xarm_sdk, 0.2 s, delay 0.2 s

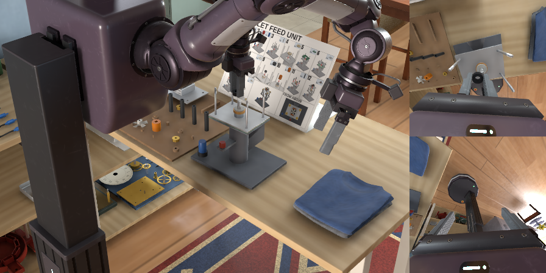R 271 -440 1208, -36 17 -92, -73 -67 16, 110. L 538 57 1015, 0 0 -100, -24 -97 0, 25. Base. Camera -638 -1048 1914, 57 61 -55, 72 -69 -1
right.set_servo_cartesian([271.0, -439.7, 1208.2, 170.0, 21.7, -51.2])
right.set_gripper_position(850)
left.set_servo_cartesian([537.8, 56.6, 1014.6, 179.8, 0.2, -13.8])
left.set_gripper_position(192)
base.move(0.0, 0.0, 0.0)

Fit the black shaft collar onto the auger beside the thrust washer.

right.set_servo_cartesian([271.1, -439.5, 1208.3, 170.0, 21.6, -51.1])
left.set_servo_cartesian([538.3, 44.1, 1009.5, 180.1, -0.2, -15.3])
left.set_gripper_position(93)
